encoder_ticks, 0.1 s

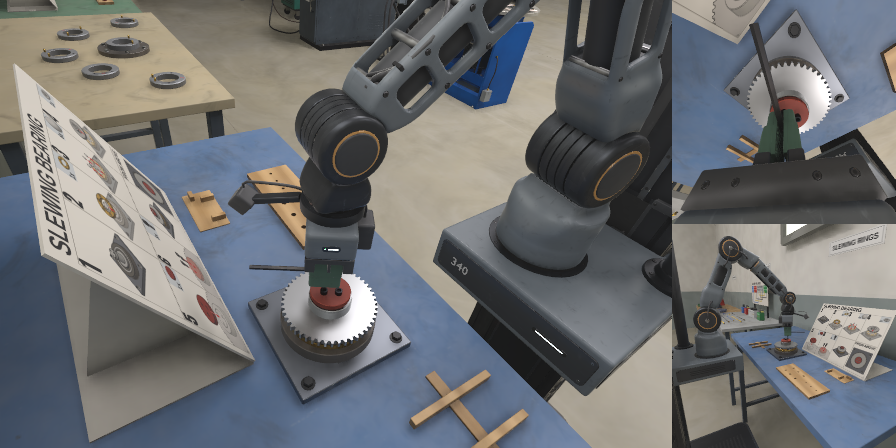R joints 10 16 118 0 45 23, 444 -68 115, 1 -1 -100, -53 -85 0, 5. Torso joints 505. Base. Camera 652 214 482, -47 -61 -63, -83 55 8
2160,2229,3390,2043,2566,2307,5,505,0,0,2048

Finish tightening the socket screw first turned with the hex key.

2162,2229,3391,2047,2565,2046,0,505,0,0,2048
